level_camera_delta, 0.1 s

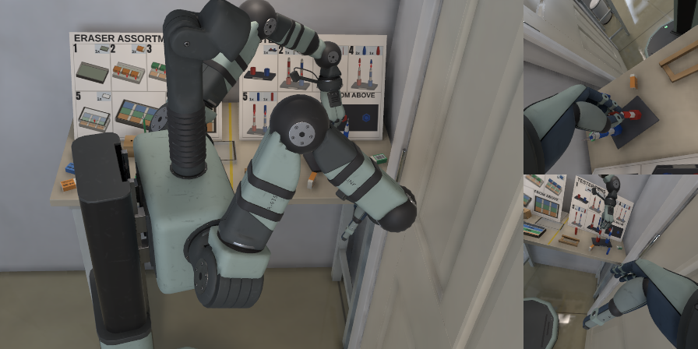R 221 928 927, -40 91 13, 39 4 92, 81, tips 13 -10 103, 18 89 104, 3 89 105, -11 90 102. L 205 1035 1380, -11 96 25, -38 -27 88, 0, tips 17 -33 104, 21 -47 106, 5 -41 103, -8 -36 47. Base. Camera 1158, 2 66 75, 100 -4 0

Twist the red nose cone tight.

R500500500500500500500 L500500500500500500500t496495499i498506498m500497501r500500500 B500500500
